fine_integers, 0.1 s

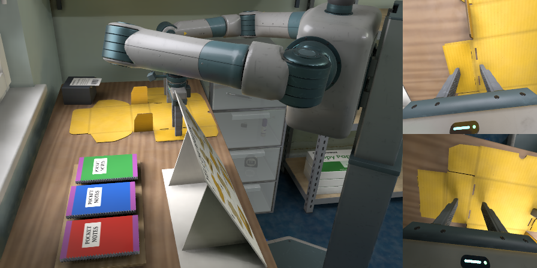R 679 -220 810, -1 2 -100, -62 79 2, 68. L 528 -23 797, -1 2 -100, 61 -79 -2, 58. Base. Camera -84 1063 1492, 37 -78 -50, -90 -44 3
67887,-21969,81013,10257,-29615,-325,6838,52824,-2252,79704,-29546,-10134,6,5759,0,0,0

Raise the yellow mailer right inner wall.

72667,-27682,81182,10199,-29448,-976,10838,52898,-2346,79034,-29677,-10189,-59,5613,-15,10,-1
